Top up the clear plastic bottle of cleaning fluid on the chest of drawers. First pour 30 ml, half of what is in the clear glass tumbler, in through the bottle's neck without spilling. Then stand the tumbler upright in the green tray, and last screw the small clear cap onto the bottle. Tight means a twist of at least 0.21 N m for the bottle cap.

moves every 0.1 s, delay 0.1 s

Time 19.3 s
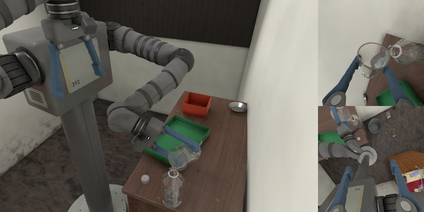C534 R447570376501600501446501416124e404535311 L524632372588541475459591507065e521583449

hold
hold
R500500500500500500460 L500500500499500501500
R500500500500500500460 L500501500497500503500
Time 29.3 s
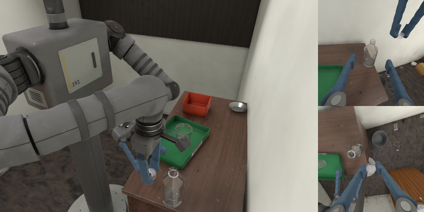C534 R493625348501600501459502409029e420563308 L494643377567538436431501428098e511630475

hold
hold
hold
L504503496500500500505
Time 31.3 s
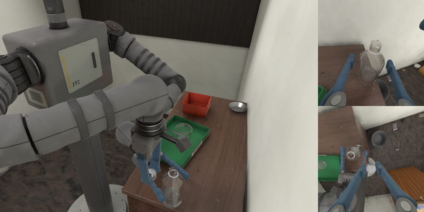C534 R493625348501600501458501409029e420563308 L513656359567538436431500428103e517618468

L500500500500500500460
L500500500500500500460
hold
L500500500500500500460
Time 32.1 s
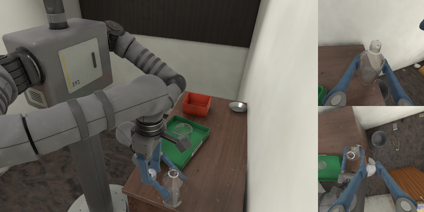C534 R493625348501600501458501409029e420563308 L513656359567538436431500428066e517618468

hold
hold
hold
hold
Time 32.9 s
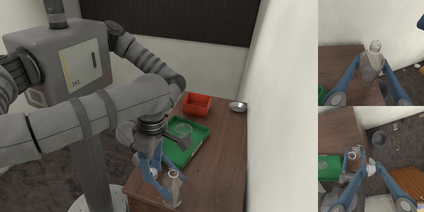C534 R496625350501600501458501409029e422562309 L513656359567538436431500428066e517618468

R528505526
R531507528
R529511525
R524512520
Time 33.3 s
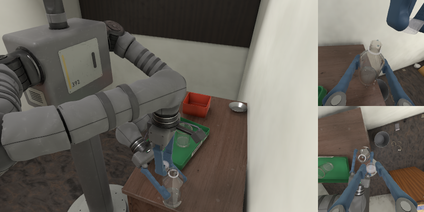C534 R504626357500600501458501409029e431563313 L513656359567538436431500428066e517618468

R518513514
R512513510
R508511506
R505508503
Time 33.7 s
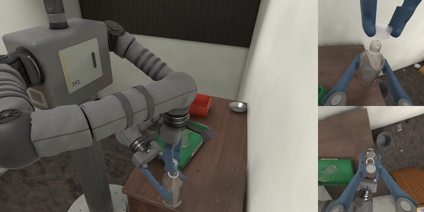C534 R510631362500600501458501409029e438565318 L513656359567538436431500428066e517618468

hold
hold
hold
hold
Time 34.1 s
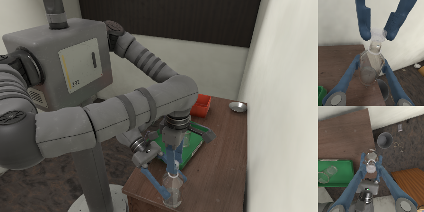C534 R511632362501600501458501409029e439566319 L513656359567538436431500428066e517618468

R499501499
R499503499500501500500
R499506498
R499508498
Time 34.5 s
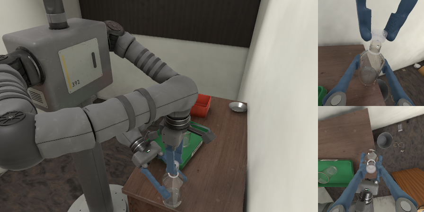C534 R511633362501600501457501410029e439567318 L513656359567538436431500428066e517618468

R499510498
R499510499
R499508500
R500507500
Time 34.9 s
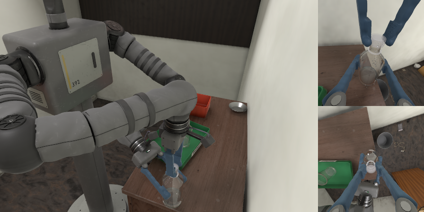C534 R510636362501600501457501410029e439568318 L513656359567538436431501428066e517618468

hold
hold
hold
hold
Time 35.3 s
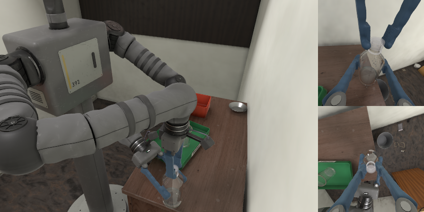C534 R510637362501600501457501410029e439569318 L513656359567538436431500428066e517618468

R500501500
R500502500500501500500
R500503500500505500500
R500503500500512500500e499509499
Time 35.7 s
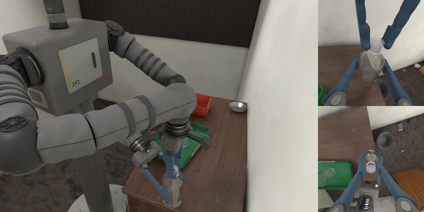C534 R510637362501600501456501410029e439569318 L513656359567538436431501428066e517618468

R499503499500528500500
R499503499500543500500
R499503499500556500500
R499503500500561500500
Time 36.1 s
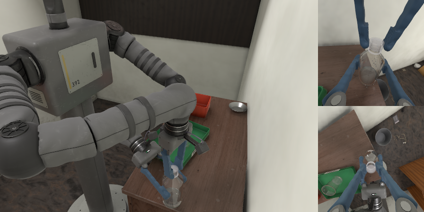C534 R510637362501600500424501435029e439572318 L513656359567538436431501428066e517618468

R499503500500563500500e499519500
R500503499500564500500
R500503499500564500500
R500503499500564500500
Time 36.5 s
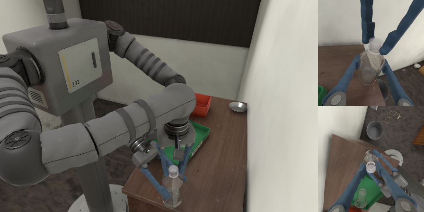C534 R510637361501600500400501493029e439576318 L513656359567538436431500428066e517618468

R499503500500564499500
R500503500500564499500e499521502
R500502500500564499500e500522503
R501502499500564500500e501522505
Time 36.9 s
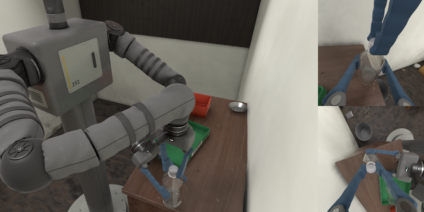C534 R510637361501600499427501568029e439583319 L513656359567538436431500428066e517618468

R501502499500564500500e501514503
R501502499500564500500e501506501
R501502499499564500500e500502501
R501502499499564500500e500500500
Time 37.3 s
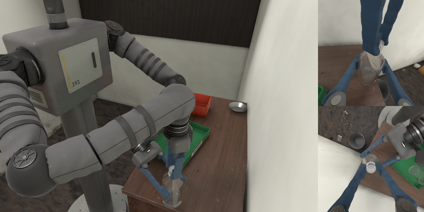C534 R510638361499600499482501598029e439587320 L513656359567538436431500428066e517618468

R501502499499564500500e500502501
R500503499499564500500e500502500
R500503499499564500500e500502500
R500503499499564500500e500502500
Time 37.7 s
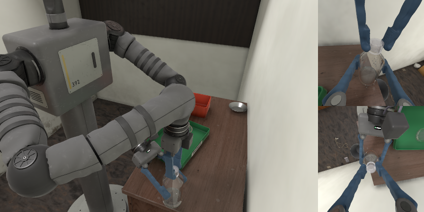C534 R510638362499600500559501580029e439587320 L513656359567538436431500428066e517618468

R501503499499564500500e500501500
R500503499500564500500e500500500
R501503499500563500500e500501500
R501503499500561501500e500499500
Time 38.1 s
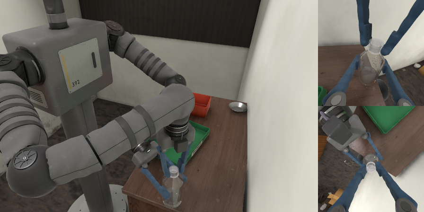C534 R510638362499600501598501520029e439587320 L513656359567538436431501428066e517618468

R501502499500556501500e501502501
R500502499500552501500e501501501
R500502499500548500500e500502500
R500502499500546500500e500500500
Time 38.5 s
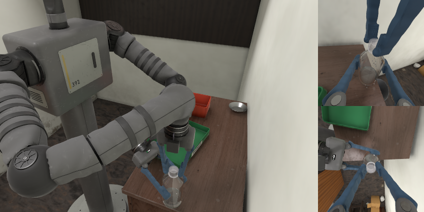C534 R510638362499600501592501461029e439587320 L513656359566538435430501428066e518618468

R500502499500545500500
R500502499500544500500
R501502499500539500500
R501501500500531500500
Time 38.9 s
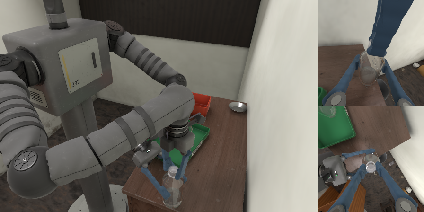C534 R510638362500600502567501426030e439588320 L513656359566538435430500429066e518617468

R501501500500519500500
hold
R500501499500505500500
hold
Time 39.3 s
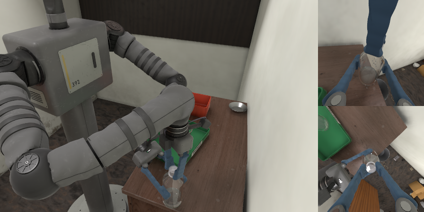C534 R510638362500600502551501414029e439590321 L513656359566538435430500429066e518617468

hold
hold
R501501499500502500527
hold
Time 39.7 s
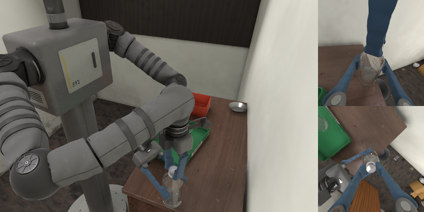C534 R510638362500600502551502414029e439590321 L513656359566538435430500429066e518617468

hold
hold
hold
hold
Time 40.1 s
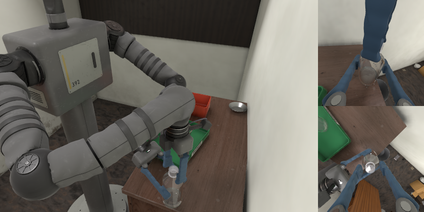C534 R510638362500600502550502413056e439590321 L513656359567538436431500428066e517618468

hold
hold
R500496500 L500500500500500500537
R500492500
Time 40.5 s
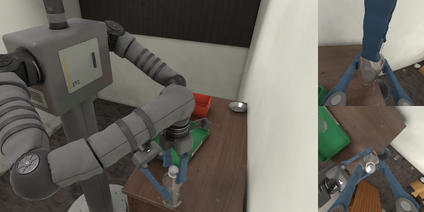C534 R510638362500600502549502413056e439590321 L513656359567538436431500428066e517618468

R498484499500499500500
R496478497500498500500
R490474494500495500500
R484474491500492500500
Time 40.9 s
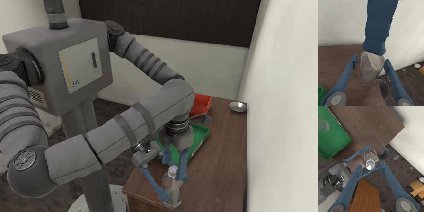C534 R509632361500600502551501414056e438586319 L513656359567538436431500428103e517618468

R477477487500487500500
R471481484500483500500
R466484481500480501500
R463486478500479501500
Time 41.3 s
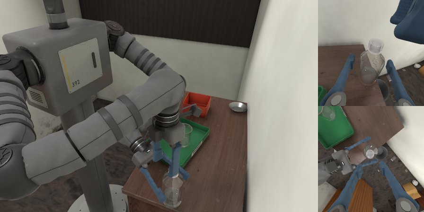C534 R502626357500600501563501422056e433582315 L513656359567538436431500428103e517618468

R461486476500479501500
R460486475500479501500
R459486476500479501500
R460486477500479501500
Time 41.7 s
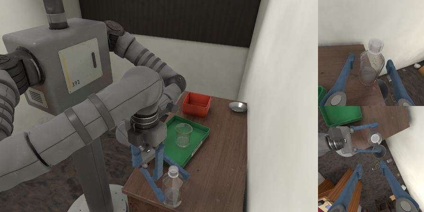C534 R487620348500600501582501442056e417576307 L513656359567538436431500428103e517618468

R463488479500480501500
R469489481500482501500
R477492485500487500500
R485495489500491500500
